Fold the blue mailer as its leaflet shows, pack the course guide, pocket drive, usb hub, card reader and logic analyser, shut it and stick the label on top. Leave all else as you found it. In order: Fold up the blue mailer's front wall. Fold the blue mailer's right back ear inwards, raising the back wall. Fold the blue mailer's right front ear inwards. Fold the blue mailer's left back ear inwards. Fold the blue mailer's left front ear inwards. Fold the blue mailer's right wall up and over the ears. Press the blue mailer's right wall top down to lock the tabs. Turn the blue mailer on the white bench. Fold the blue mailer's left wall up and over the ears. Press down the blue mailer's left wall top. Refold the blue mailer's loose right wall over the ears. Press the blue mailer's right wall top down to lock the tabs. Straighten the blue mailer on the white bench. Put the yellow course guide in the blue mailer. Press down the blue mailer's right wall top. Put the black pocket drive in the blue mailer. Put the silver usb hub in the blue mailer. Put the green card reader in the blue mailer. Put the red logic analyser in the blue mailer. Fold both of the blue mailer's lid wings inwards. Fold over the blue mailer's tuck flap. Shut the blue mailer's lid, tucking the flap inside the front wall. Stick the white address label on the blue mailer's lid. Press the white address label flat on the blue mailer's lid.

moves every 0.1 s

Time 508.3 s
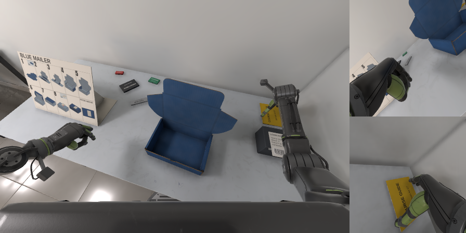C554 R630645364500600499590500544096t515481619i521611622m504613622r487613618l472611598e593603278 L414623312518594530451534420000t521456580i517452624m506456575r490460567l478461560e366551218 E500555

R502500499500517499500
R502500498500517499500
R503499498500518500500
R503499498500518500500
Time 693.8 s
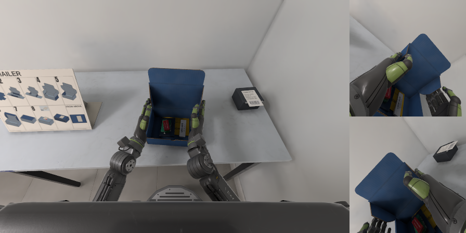C554 R505609334435514575575500566049t553588574i525647593m504656599r482645598l460622585e563626226 L486611331588509547546505412048t564416577i527356596m504348603r482356598l460377585e431623216 E500555

Ri504504493m500499500r500502497 Lt530521506i499504505m500504505
Ri505504493m500497503r499505493 Lt521520505i499505505m500502504
Rt501500501i502502498m500497504 Lt510513504
Ri499499502r499505493 Lt503508506i499502501m501499499
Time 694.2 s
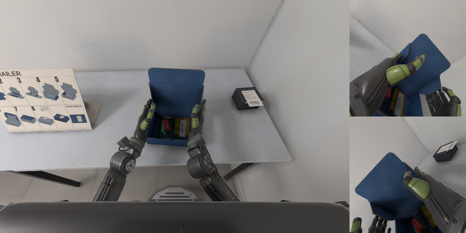C554 R505609334435514575575500566049t553588574i529649589m504654601r482647595l460622585e563626226 L486611331588509547546505412069t591439584i527360600m504349605r482356598l460377585e431623216 E500555

Ri497497504r499505493 Lt496506509i500499499m501497496
Rt499500500i497495507r500505493 Lt493505510i500496496m501495493
Ri497494507r500500499 Lt492505509i501497497m500496494
Ri498492509r501497505 Lt493504507i501498498m499500499
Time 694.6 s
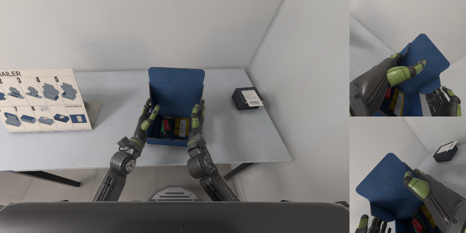C554 R505609334435514575575500566046t552588574i526644596m504654602r482649592l460622585e563626226 L486611331588509547546505411081t583445596i527355595m505344598r482356598l460377585e431623216 E500555

Rt501500500r500497504 Lt494503506i501500500m499502502
Ri499493507r500499501 Lt495502505i501503503m500502503
Ri500495505r500497503 Lt496501504i500506507
Rt500500499i501498502 Li500508508m500501503
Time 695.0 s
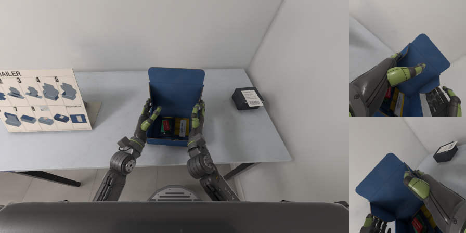C554 R505609334435514575575500566044t553588574i526640600m504654602r482646596l460622585e563626226 L486611331588509547546505412081t577448602i528357597m505346601r482356598l460377585e431623216 E500555

Ri502501499 Li499508509m500501501
Ri502504496
Ri502505494 Lt501500499i499503503
Rt500500501i501504495 Li499499499
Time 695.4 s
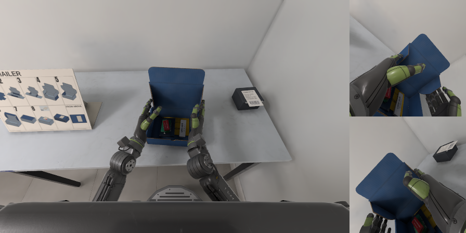C554 R505609334435514575575500566047t553588573i528646594m504654602r482645597l460622585e563626226 L486611331588509547546505411079t577448602i527361602m505347602r482356598l460377585e431623217 E500555

Ri500501498 Li499495494
Ri499497503 Li499493491
Ri498494506 Li500494492
Ri498491510
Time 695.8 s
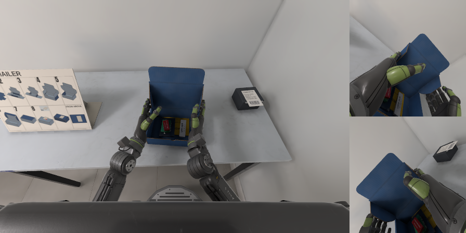C554 R505609334435513575575500566046t553588574i527645594m504654602r482645597l460622585e563626226 L486611331588509547546505411083t577448602i526354593m504346601r482356598l460377585e431623216 E500555

Ri498492510 Li501502502
Ri498495507 Li501504505m499502503
Li500504505m499504505
Rt501500500i499500500 Li500503505m499504506
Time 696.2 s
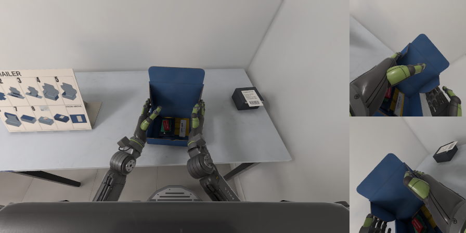C554 R505609334435513575576500566044t553588574i526641601m504654602r482645597l460622585e563626226 L486611331588509547546505412082t577448602i527356596m504347602r482356598l460377585e431623216 E500555

Ri500504495 Li500505506m500504505
Rt499500499i500505494 Li500505506
Ri500504493 Li500505505m500502501
Ri500504493 Li500502502m500496495
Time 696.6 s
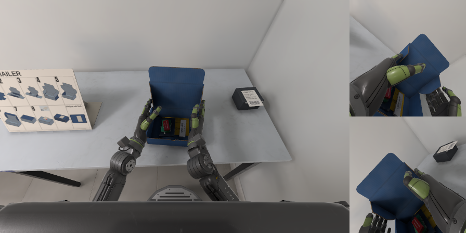C554 R505609334435514575575500566047t552588574i527647593m504654602r482645597l460622585e563626226 L486611331588509547546505412078t577448602i527360601m504349605r482356598l460377585e431623216 E500555

Ri501504493 Li500499499m500495493
Li500496496m500497495
Rt501500501i502504493 Li500495495m500501500
Ri502504493 Li500497495m500501502
